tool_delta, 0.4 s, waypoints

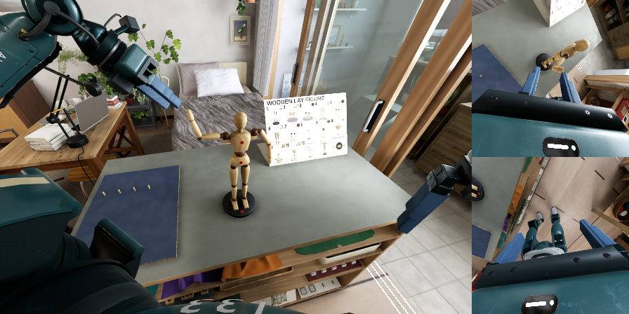R 268 208 99, 0 100 0, 85 0 -52, 110. L -152 163 407, 54 79 30, 76 -30 -58, 40. Base. Head 31 38. Camera 571, 0 62 78, 100 0 0

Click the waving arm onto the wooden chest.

R500500500 L464523504536505508500 B500500500
